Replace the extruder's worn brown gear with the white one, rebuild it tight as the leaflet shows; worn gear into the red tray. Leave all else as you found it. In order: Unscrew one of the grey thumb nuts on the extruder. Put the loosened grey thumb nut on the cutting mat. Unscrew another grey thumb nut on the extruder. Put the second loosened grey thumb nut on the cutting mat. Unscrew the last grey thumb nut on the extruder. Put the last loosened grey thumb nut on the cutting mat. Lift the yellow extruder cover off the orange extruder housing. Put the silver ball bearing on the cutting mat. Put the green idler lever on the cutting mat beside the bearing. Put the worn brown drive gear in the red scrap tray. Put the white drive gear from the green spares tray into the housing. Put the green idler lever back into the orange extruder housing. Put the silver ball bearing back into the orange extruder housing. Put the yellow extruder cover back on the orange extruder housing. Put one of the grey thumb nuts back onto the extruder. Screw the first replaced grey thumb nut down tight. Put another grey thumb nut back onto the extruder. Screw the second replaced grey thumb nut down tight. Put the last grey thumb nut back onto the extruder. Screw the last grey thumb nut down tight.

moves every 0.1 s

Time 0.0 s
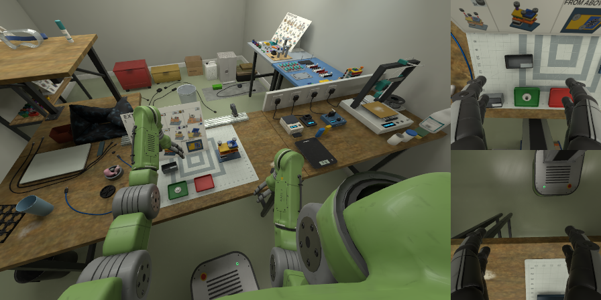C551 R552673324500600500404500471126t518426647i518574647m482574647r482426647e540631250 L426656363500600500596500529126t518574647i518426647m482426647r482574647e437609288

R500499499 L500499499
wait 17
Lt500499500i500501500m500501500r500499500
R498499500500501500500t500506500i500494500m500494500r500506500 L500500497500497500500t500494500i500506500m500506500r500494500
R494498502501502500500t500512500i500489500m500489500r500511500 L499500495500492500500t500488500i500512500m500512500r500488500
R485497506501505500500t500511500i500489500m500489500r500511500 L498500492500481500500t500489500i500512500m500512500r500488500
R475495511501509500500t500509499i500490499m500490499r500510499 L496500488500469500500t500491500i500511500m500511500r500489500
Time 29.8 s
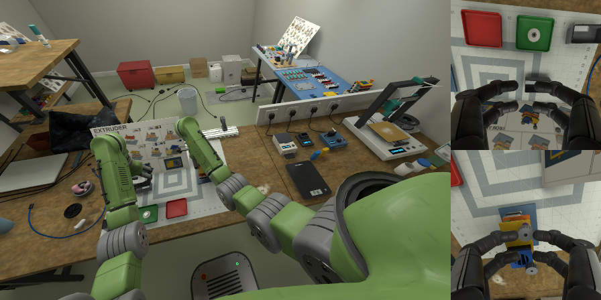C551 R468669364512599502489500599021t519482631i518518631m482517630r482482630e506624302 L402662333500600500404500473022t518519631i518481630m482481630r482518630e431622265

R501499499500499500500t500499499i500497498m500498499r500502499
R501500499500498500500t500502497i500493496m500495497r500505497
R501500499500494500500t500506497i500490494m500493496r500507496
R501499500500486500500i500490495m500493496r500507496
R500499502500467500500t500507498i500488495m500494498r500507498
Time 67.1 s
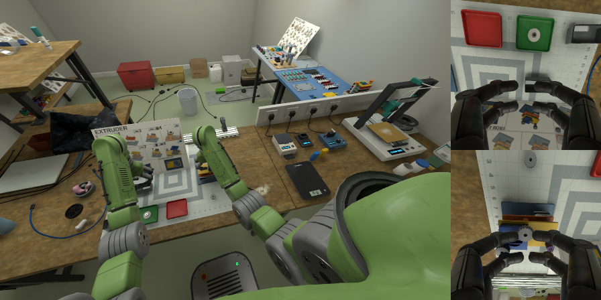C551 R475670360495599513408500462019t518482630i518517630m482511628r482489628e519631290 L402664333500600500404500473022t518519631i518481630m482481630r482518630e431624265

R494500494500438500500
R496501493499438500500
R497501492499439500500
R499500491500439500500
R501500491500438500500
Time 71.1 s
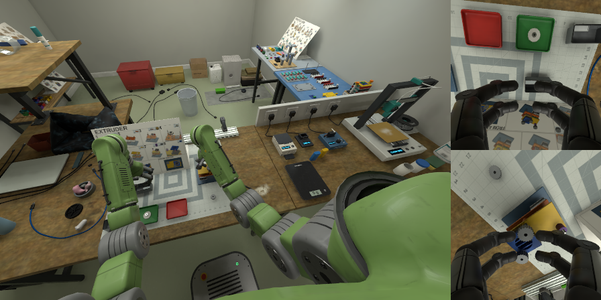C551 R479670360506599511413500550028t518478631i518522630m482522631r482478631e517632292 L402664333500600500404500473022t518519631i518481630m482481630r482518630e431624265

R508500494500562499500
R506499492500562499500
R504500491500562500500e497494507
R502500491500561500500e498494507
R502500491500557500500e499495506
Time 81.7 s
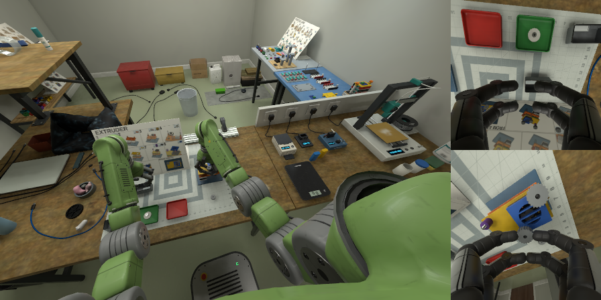C551 R476672351497598481598500481019t519482630i518517630m482507627r482493627e518618296 L402665333500600500404500473022t518519631i518481630m482481630r482518630e431625265

R509498499500443500500
R507498500500453500500
R505497500501466500500
R504495500501479500500t499505498i501492496
R503495500500488500500i501491496
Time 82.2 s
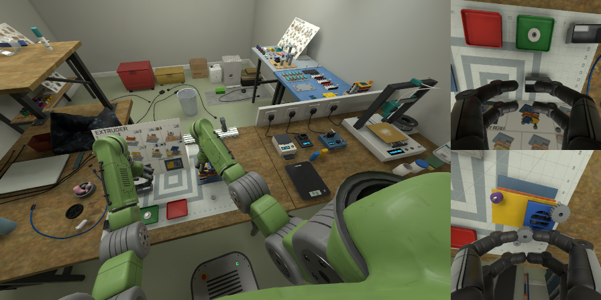C551 R479671352509598483589500545019t518482630i518517630m482508627r482493628e516611297 L402665333500600500404500473022t518519631i518481630m482481630r482518630e431625265

R501495500i501491496
R501496499i501492496
R501497499500500500500
hold
hold
hold
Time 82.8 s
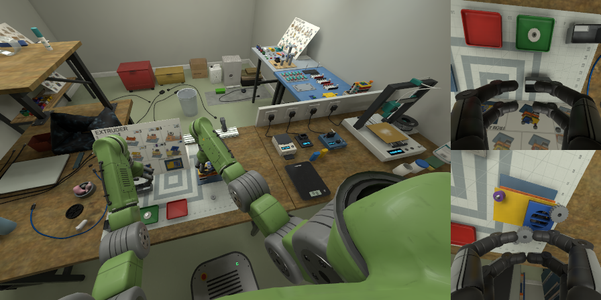C551 R479669352509598483588500548019t518482630i518517630m482508627r482493628e515610297 L402665333500600500404500473022t518519631i518481630m482481630r482518630e431625265

R501494499t501506497i501490495m500498499r500501498
R501489498i501489495r500502498
R501484498500501500500i501489495
R500483497500505500500i501489495
R498487496500514500500
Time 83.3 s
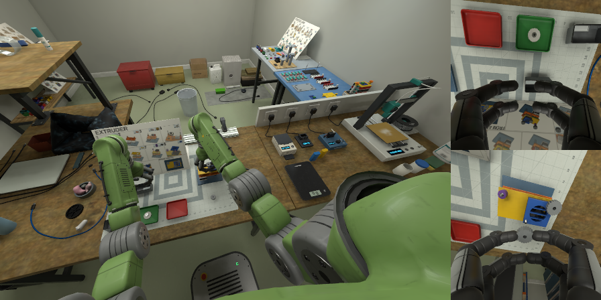C551 R479663351508598483590500543019t519482630i518517630m482507626r482493626e515607297 L402665333500600500404500473022t518519631i518481630m482481630r482518630e431625265

R496494492500524500500
R494498490500536500500
R492499488500546500500t499507497i501490496
R491500487500552500500i501490496e507513490 Le499501502
R490500487500555500500i501490495
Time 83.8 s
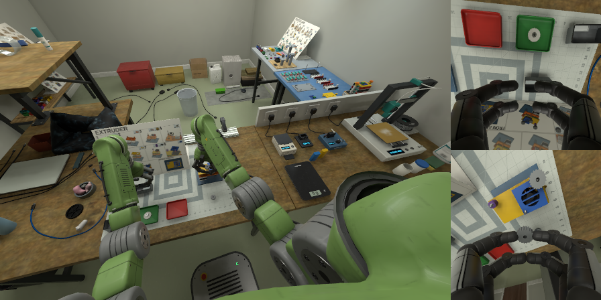C551 R474663346495598483595500469019t518482630i518517631m482507626r482493626e518613293 L402665333500600500404500473022t518519631i518481630m482481630r482518630e431625265

R490499489499556500500i501489495
R491499491499555501500i501489495
R492500492500555501500i501489495
R494500493500555500500i501489495
R495500494500555500500i501489495
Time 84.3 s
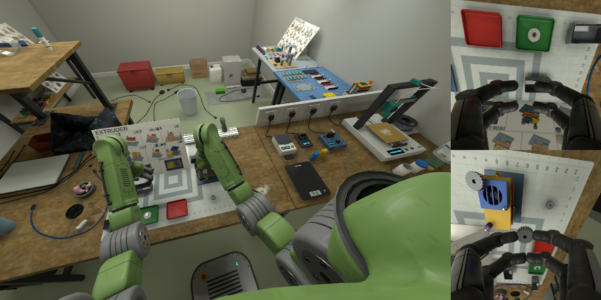C551 R469662343482598496524500403019t518482630i518517631m482507626r482493626e521625285 L402665333500600500404500473022t518519631i518481630m482481630r482518630e431625265

R496500494499556500500i501489495
R498499494499556500500i501489495
R499499494500555500500
R500499494500555500500
R502500494500554500500
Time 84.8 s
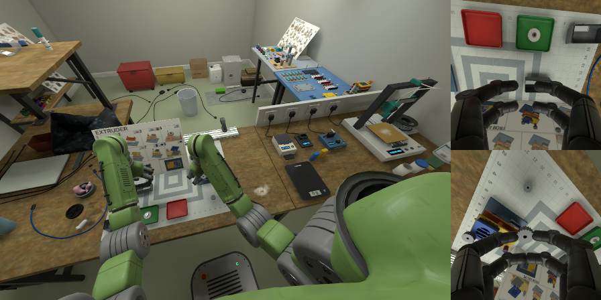C551 R468662341486598513431500428019t518482630i518517631m482507626r482493626e522634279 L402665333500600500404500473022t518519631i518481630m482481630r482518630e431625265

R503500493500550500500
R503501493500542500500
R502505495500530500500
R502514496500518500500
R502528498500508500500
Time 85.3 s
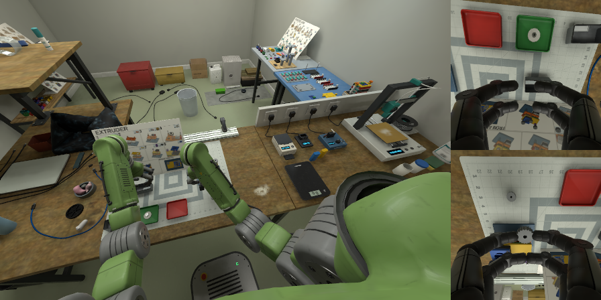C551 R470667339496598519403500477019t518482630i518517631m482507626r482493626e521637277 L402665333500600500404500473022t518519631i518481630m482481630r482518630e431625265

R502540499
R501548499
R501551499500500501500
R501543499
R501532499
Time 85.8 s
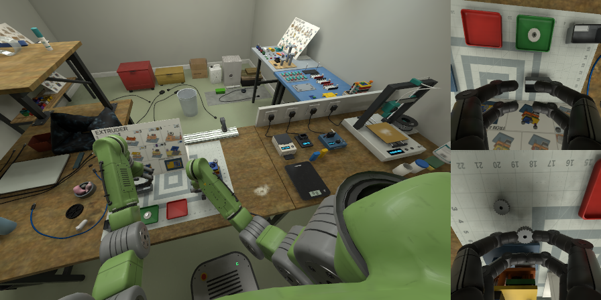C551 R470690339496598518402500478019t518482630i518517631m482507626r482493626e525644273 L402665333500600500404500473022t518519631i518481630m482481630r482518630e431625265

R501521499
R501514499
R501509499
R501506499
R501503499
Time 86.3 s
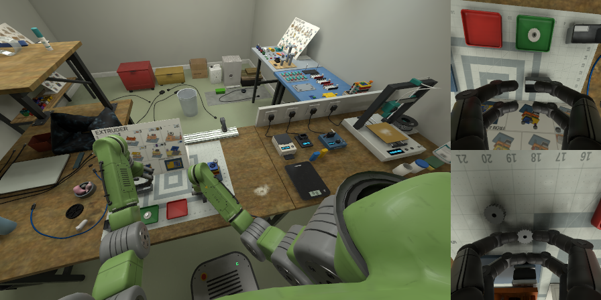C551 R470697338496598518403500478019t518482630i518517631m482507626r482493626e526645272 L402665333500600500404500473022t518519631i518481630m482481630r482518630e431625265

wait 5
R500500500
hold
hold
hold
Rt500503498i500495498r500501500
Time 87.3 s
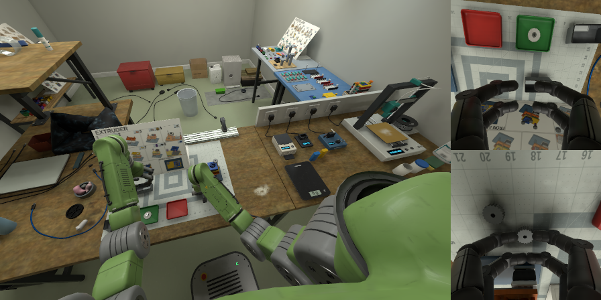C551 R470697339496598518403500478019t518482630i518517631m482507626r482493626e526645272 L402665333500600500404500473022t518519631i518481630m482481630r482518630e431625265

Rt500501500i500499500m500499500r500501500
Rt500499500i500501500m500501500r500499500
Rt500498500i500501500m500502500r500498500
Rt500498500i500502500m500503500r500497500
Rt500497499i500502499m500504500r500497500
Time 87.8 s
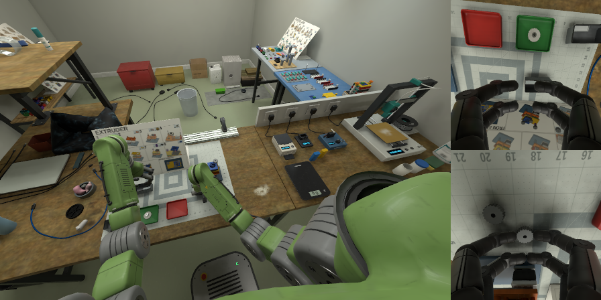C551 R470697339496598518403500478024t518480631i518519631m482509626r482492627e526645272 L402665333500600500404500473022t518519631i518481630m482481630r482518630e431625265

Rt500495500i500507500m500511502r500488502
Rt500497500i500505500m500511503r500488503
Rt501499500i500502500m500509503r500489503
Rt501501500m500505502
Rt500502500i500498499r500498501
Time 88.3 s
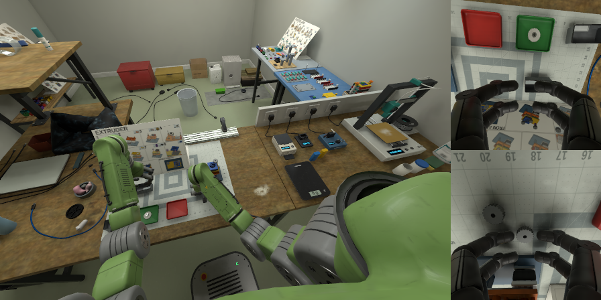C551 R470697339496598518403500478032t518476630i518524631m482521630r482479630e526645272 L402665333500600500404500473022t518519631i518481630m482481630r482518630e431625265

R501496499t500502500m500501501
R501491499i500499500
R501480499
R501467499
R500453500
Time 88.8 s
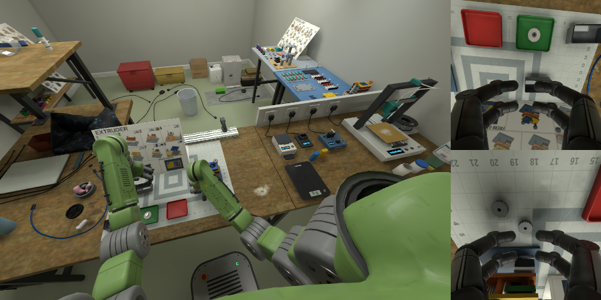C551 R470689339495598519403500477028t518478630i518522631m482522631r482478630e525644272 L402665333500600500404500473022t518519631i518481630m482481630r482518630e431625265

R500446500
R501447500
R501453501500502499500
R504468506499507499500
R508482514499513499500
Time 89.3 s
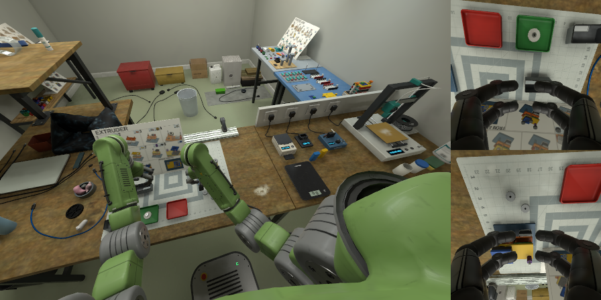C551 R470665340496598519402500482028t518478630i518522631m482522631r482478630e521637277 L402665333500600500404500473022t518519631i518481630m482481630r482518630e431625265

R516493528498525500500
R522499541498536500500
R527503549498544500500
R529503551498547501500
R526502545499543501500
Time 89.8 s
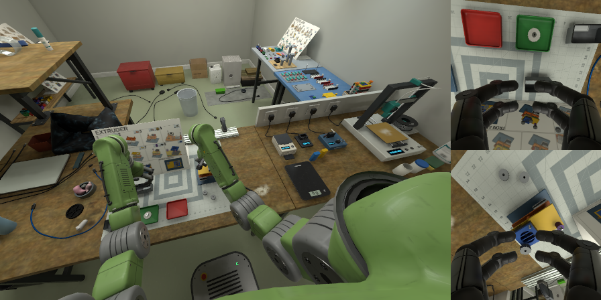C551 R482665361507599513411500545028t518478630i518522631m482522631r482478630e517632292 L402665333500600500404500473022t518519631i518481630m482481630r482518630e431625265

R521501535500535501500
R514501521500523501500
R508500510500512501500
R503499502501504500500
hold
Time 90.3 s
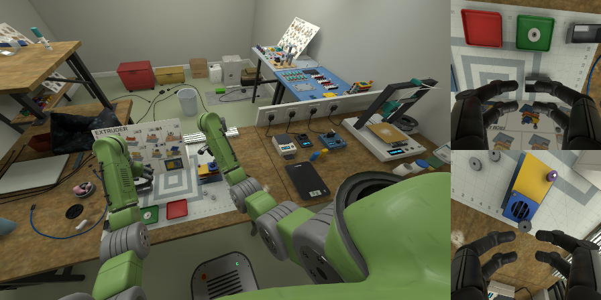C551 R488666371510599509433500574028t518478630i518522631m482522631r482478630e517628301 L402665333500600500404500473022t518519631i518481630m482481630r482518630e431625264

hold
hold
hold
R501499499500503500500
R502499498500507500500
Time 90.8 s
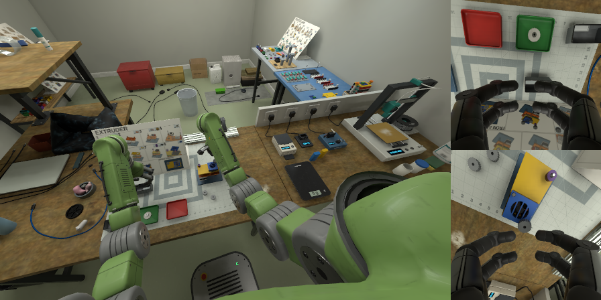C551 R488666371511599509435500576028t518478630i518522631m482522631r482478630e516628301 L402665333500600500404500473022t518519631i518481630m482481630r482518630e431625265

R503500497500516500500
R503501495500526500500
R502502494500536500500
R502503493500542500500
R502502493500539500500
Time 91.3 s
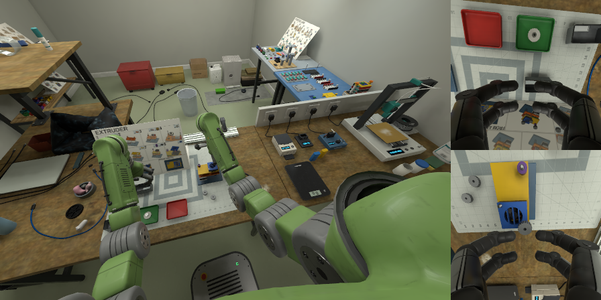C551 R489667369514599502487500599028t518478630i518522631m482522631r482478630e516628303 L402665333500600500404500473022t518519631i518481630m482481630r482518630e431625265

R501502494500532500500
R501505495500520500500
R501509497500510500500
R501509498
R501508498500501501500
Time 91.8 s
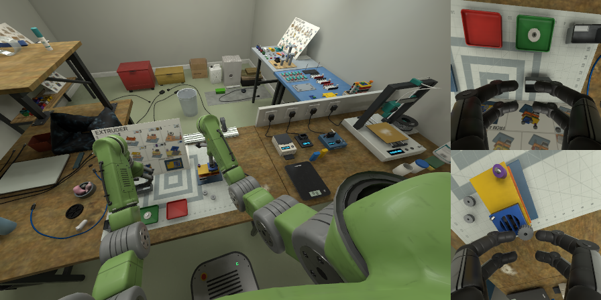C551 R489671367514599498513500599028t518478630i518522631m482522631r482478630e516629303 L402665333500600500404500473022t518519631i518481630m482481630r482518630e431625265

R501504499
hold
hold
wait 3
Rt500502500i500497500m500497500r500502500 L501498499
Rt500505500i500495500m500495500r500504500
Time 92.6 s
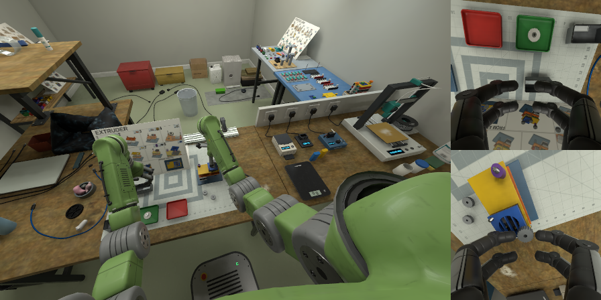C551 R489672368513599498513500599026t518479630i518521631m482521631r482479630e516630303 L402664333500600500404500473022t518519631i518481630m482481630r482518630e431625265

R501499499500499500500i500495500m500495500r500504500
Ri500495500m500495500r500504500
R502498499501499500500t500498500i500496500m500496500r500504500
R502499499501498500500t500499499i500498499m500498499r500501499
R501499499500494500500t500502498i500495497m500496497r500503498
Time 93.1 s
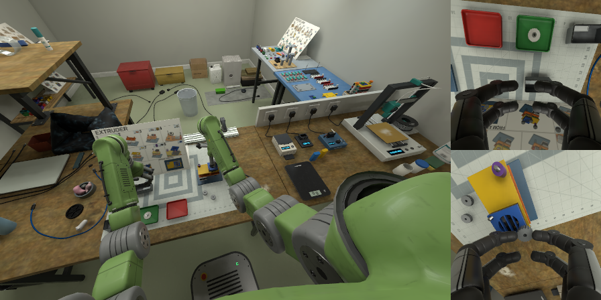C551 R489672368513599499510500599020t518481630i518517631m482515630r482484630e516630302 L402664333500600500404500473022t518519631i518481630m482481630r482518630e431625265

R501499500500486500500m500497498
R500499503500467500500t500504500i500494498m500496499r500504499
R499499505500449499500i500494498
R498499506500440499500t500504499i500493498r500503500
R496500506500439500500t500504498i500492496m500498499r500503499
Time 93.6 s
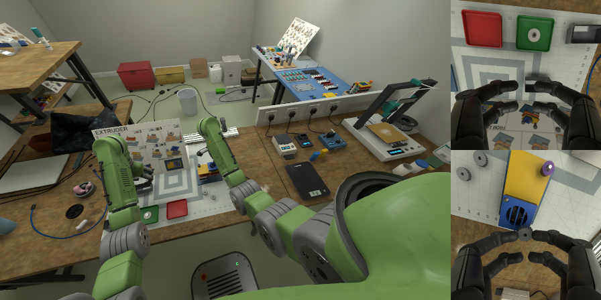C551 R488672371511599508438500579018t518482631i518516631m482510628r482488628e517631301 L402664333500600500404500473022t518519631i518481630m482481630r482518630e431625265

R495500505501439500500t500506498i500490496m500496499r500504499
R494500503501439500500t500507497i500489495m500495498r500504498
R493500501501438500500r500504498
R493500500500438500500t500508496i500488494m500497498
R493500498500438500500t500507497i500489495m500499500r500501500
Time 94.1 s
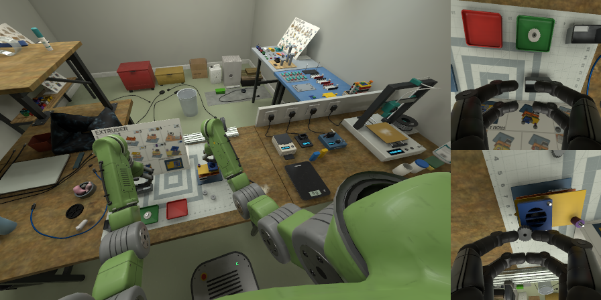C551 R483671373497599514402500479018t518482631i518516631m482506627r482492627e519633298 L402664333500600500404500473022t518519631i518481630m482481630r482518630e431625265

R493500497501439500500t500506497i500491496m500501501r500499501
R494500495501439501500t500505498i500492497m500502502r500498502
R495500494500438501500t500504498i500494498m500503502r500497502
R497500493500438500500t500503498i500495498m500504501r500496501
R498500492500438500500m500504501r500497501
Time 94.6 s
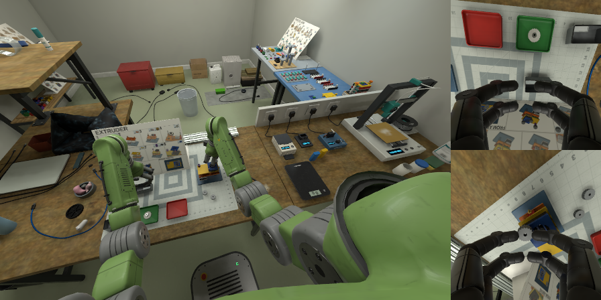C551 R480671369486599503477500403018t518483631i518517631m482510629r482489629e521631300 L402664333500600500404500473022t518519631i518481630m482481630r482518630e430625265

R500500492500438501500t500502499i500496499r500497501
R502500491500438501500t500503498i500494498m500501500r500500501
R503500492500439501500t500505498i500491497m500497499r500503499
R505500493500439500500t500507497i500488495m500494497r500506497
R506500494500438500500i500487495m500493497r500506497
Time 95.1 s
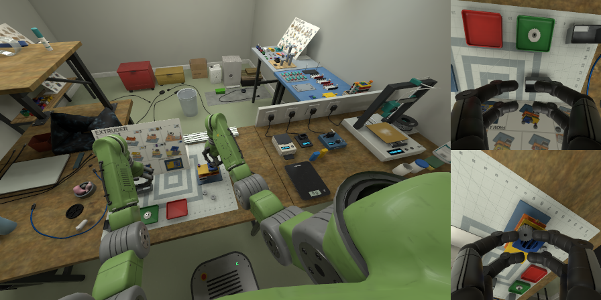C551 R482671365490599488577500436018t518483631i518517631m482508628r482491628e520624303 L402664333500600500404500473022t518519631i518481630m482481630r482518630e430625265

R507500495500438500500i500488495m500496498r500503498
R508500497499438500500t500505497i500489496m500499500r500499500
R509501499499438500500t500504498i500491497m500502501r500498501
R509501501499438500500t500503498i500493498m500504502r500497502
R508500502500442500500i500494498m500504502r500497502
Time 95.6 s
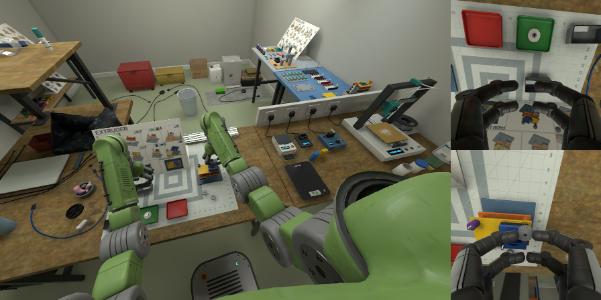C551 R486671365507599485591500541018t518483631i518517631m482508628r482490628e517615305 L402664333500600500404500473022t518519631i518481630m482481630r482518630e430625265

R505501501500463500500t500502499i500495499m500504502r500497502
R502501500500485499500r500497501
hold
Rt500504498i500494498m500499499r500501499
R500501498499502500500
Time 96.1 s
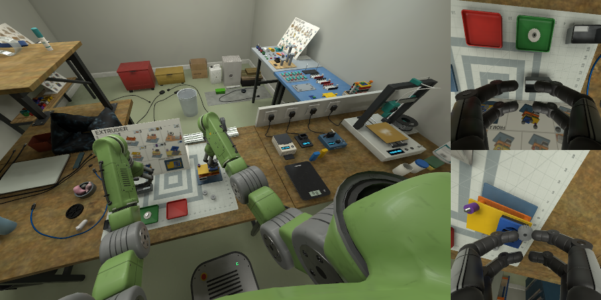C551 R487671365510599488579499561018t518483631i518517631m482511629r482488629e516614304 L402664333500600500404500473022t518519631i518481630m482481630r482518630e430625265

R499501498499508500500t500501500i500498500m500499500r500501500
R498500497499517500500t500499500i500501500m500501501r500499501
R496500496500535500500t500498500m500503501r500497501
R494500496500552500500t500497500i500503500m500503500r500497500
R493499497500560500500t500497500i500503500m500504500r500496500
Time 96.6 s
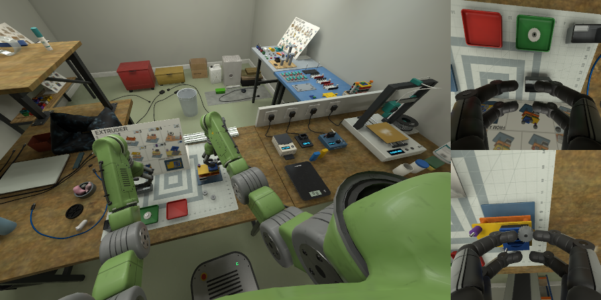C551 R485671364501599484600500508023t518480631i518519631m482513629r482486630e518616304 L402664333500600500404500473022t518519631i518481630m482481630r482518630e431625265

R493498499500562500500t500495500i500506500m500508500r500493500
R493499501500562500500t500497500m500508501r500493501
R493499503500562501500t500499500i500502500
R495499505500562501500
R496499506500562500500m500502500
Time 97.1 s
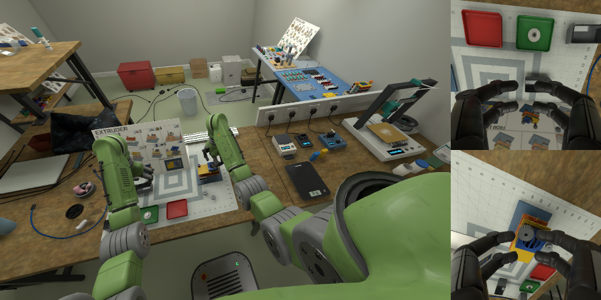C551 R481671366486599492550500413030t518477631i518523631m482521630r482479630e520625302 L402664333500600500404500473022t518519631i518481630m482481630r482518630e431625265

R498499506500562500500r500499500
R499499507500561500500m500501500
R501500507500561500500
R503499507500562500500
R505499506500562501500
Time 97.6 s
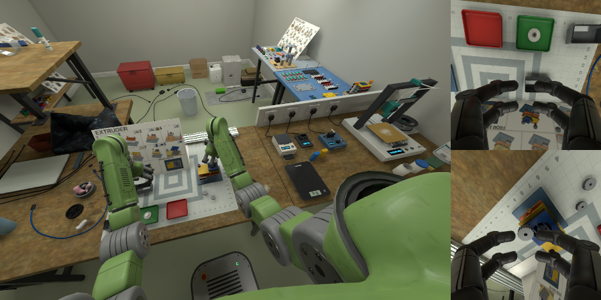C551 R481671371487599509444500417029t518478631i518523631m482522630r482478630e521632298 L402664333500600500404500473022t518519631i518481630m482481630r482518630e431625265

R506499505500562501500
R508500503500562500500
R508499502500562500500
R509499501500562500500
R509500499500562500500
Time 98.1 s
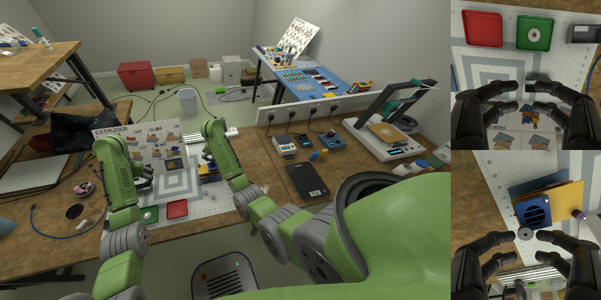C551 R485671373502599516401500514029t518478631i518523631m482522630r482478630e519633297 L402664333500600500404500473022t518519631i518481630m482481630r482518630e431625265

R509499497500562500500
R508500494500561500500
R506499493500561500500
R505500492500561500500
R504500491500561500500
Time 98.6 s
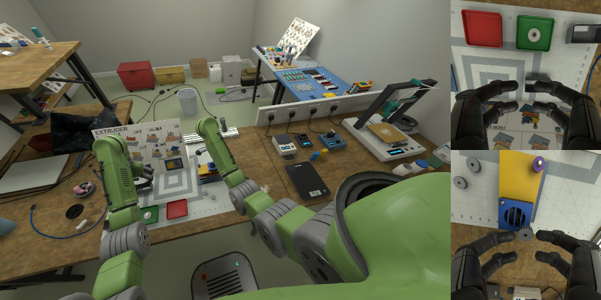C551 R489671370516599506470499595029t518478631i518523631m482522630r482478630e516631300 L402664333500600500404500473022t518519631i518481630m482481630r482518630e431625265

R503500491500558500500
R502499494499537500500
R501498497500514500500
hold
hold
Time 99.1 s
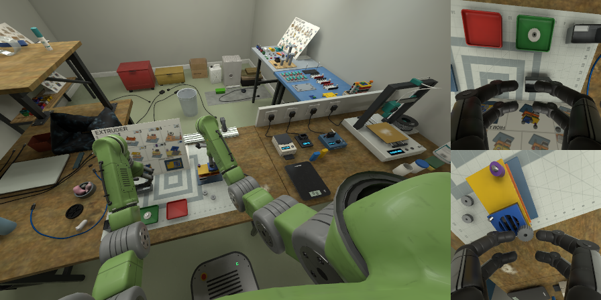C551 R489671367516599498514500599029t518478631i518523631m482522630r482478630e515629303 L402664333500600500404500473022t518519631i518481630m482481630r482518630e431625265

R501499499
hold
Rt500505500i500494499m500495500r500505500
R501499499500499500500
Rt500505500r500505500
Rt500503500i500495500m500495500r500505500
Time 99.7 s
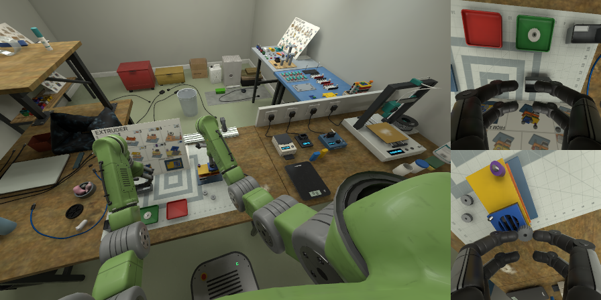C551 R489672368517599498513500599020t518482631i518518630m482518630r482482630e515629303 L402664333500600500404500473022t518519631i518481630m482481630r482518630e431625265

R501499499500499500500t500499499i500498499m500498499r500502499
Rt500501498i500495498m500496498r500504498
R501500499500496500500
R501499499500491500500t500504499i500494498m500496499r500504499
R500499501500477500500
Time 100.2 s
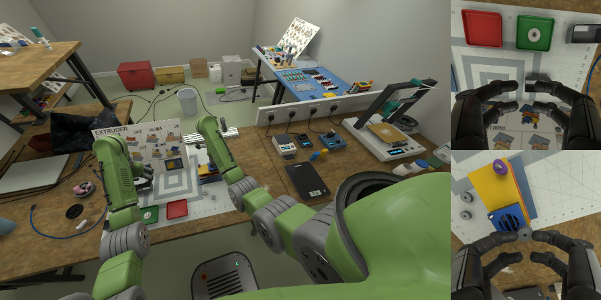C551 R489671368517599499506500600019t518482630i518517630m482513628r482487629e515629302 L402664333500600500404500473022t518519631i518481630m482481630r482518630e431625265

R500499504500457500500
R498499506500444500500
R497500506500439500500i500493497
R495500505500438500500m500499500
R494500504500438500500
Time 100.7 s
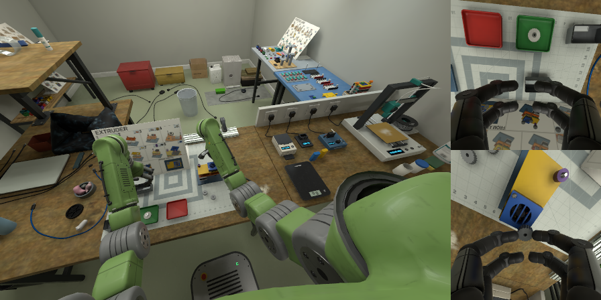C551 R487671372510599513422500563018t518482630i518517631m482511628r482489629e517632299 L402664333500600500404500473022t518519631i518481630m482481630r482518630e431625265

R493500502500438500500r500501499
R493500500500438500500
R493500498500439500500
R493500497500439500500t500505497i500492496m500498499r500502499
R494500495500438500500t500507497i500489495m500496498r500504499
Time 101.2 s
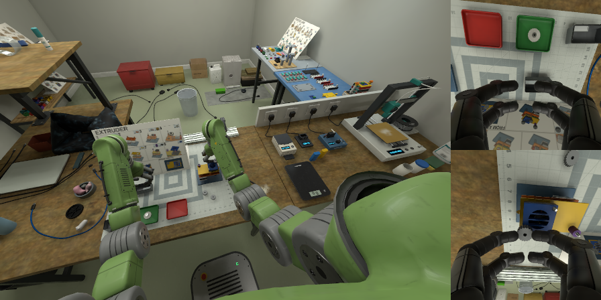C551 R483671372494599514409500458018t518482630i518516631m482510628r482490628e520633297 L402664333500600500404500473022t518519631i518481630m482481630r482518630e431625265

R495500494500438500500
R496500493500438500500t500509497i500487495m500496499r500504499
R498500492500438500500t500508497i500488495
R499500491500439500500t500507497i500489495m500499500r500501500
R501501491500439500500t500505497i500491496m500502501r500498501
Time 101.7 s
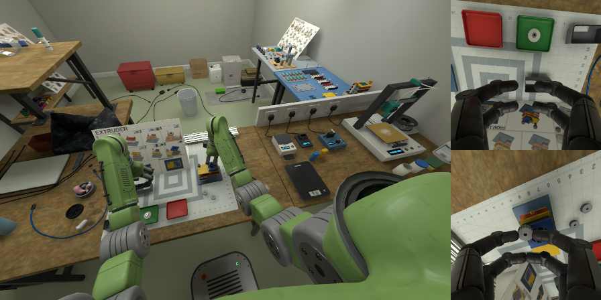C551 R480671368485599500499500400018t519483631i518517631m482507627r482493627e521629300 L402664333500600500404500473022t518519631i518481630m482481630r482518630e430625265

R503501491500438500500t500504498i500492497m500503501r500497501
R504501492500438500500i500493498m500504502r500497502
R506501493500438499500t500503499i500494498r500497502
R507501494500438499500t500502499i500495498m500503501r500497501
R508501496500438500500m500502501r500498501
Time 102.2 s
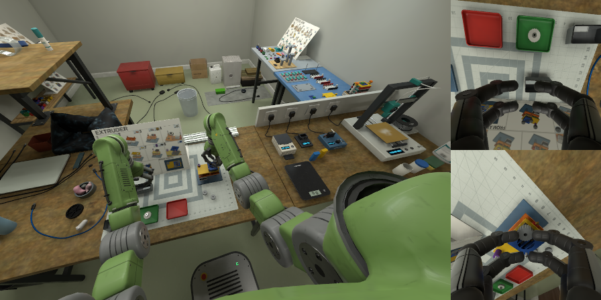C551 R482671364494599487589500455018t519483631i518517631m482511629r482489629e519621304 L402664333500600500404500473022t518519631i518481630m482481630r482518630e430625265

R509501498500438500500i500495499
R509501500500438500500t500503499i500493498m500499500r500501500
R509500502500438500500t500504498i500491497m500497498r500503498
R507501502500451500500
R503501501500475499500
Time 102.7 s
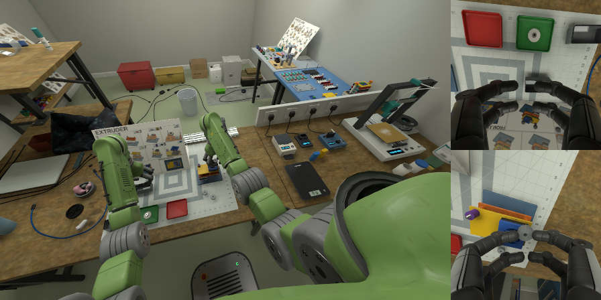C551 R487671365507599488583500556018t519483631i518517631m482510628r482491628e517614303 L402664333500600500404500473022t518519631i518481630m482481630r482518630e430625265

Rt500505498m500499500
hold
hold
R500501498500507500500t500502499i500496498
R498501498500517500500t500499500i500499500
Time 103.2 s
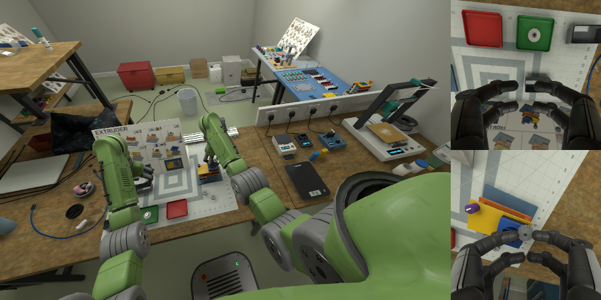C551 R487671365508599489581500559018t519483631i518517631m482509628r482491628e517614303 L402664333500600500404500473022t518519631i518481630m482481630r482518630e430625265

R496501497500535500500i500501500m500501500r500499500
R494500496499552500500t500498500i500502500m500502500r500498500
R493499497499561500500t500497500i500503500m500503500r500497500
R492498499500563500500t500497500i500503500m500504500r500496500
R492499501500563500500t500496500i500506500m500509501r500490501
